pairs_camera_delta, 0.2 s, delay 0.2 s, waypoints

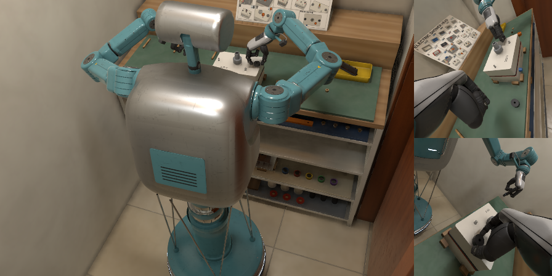R 207 -316 1659, 10 66 74, -98 -5 18, 17, tips 16 24 124, 15 68 125, 6 44 69. L -98 -365 1706, 10 66 74, -87 42 -26, 0, tips 21 -44 80, 17 -48 125, 7 -43 75. Base. Camera 1984, -10 -66 -74

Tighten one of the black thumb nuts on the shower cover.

R: position x=-1 y=+1 z=+1 rotation rx=+0.2 ry=+0.1 rz=+0.7 grip=-13 thumb thumb_x=-16 thumb_y=+10 thumb_z=-1 index index_x=+15 index_y=-9 index_z=-1 middle middle_x=+0 middle_y=+0 middle_z=-1 | L: position x=+0 y=+0 z=+0 rotation rx=-0.1 ry=-0.1 rz=-0.6 thumb thumb_x=+0 thumb_y=-1 thumb_z=+0 index index_x=+0 index_y=+0 index_z=+0 middle middle_x=+0 middle_y=+0 middle_z=+0
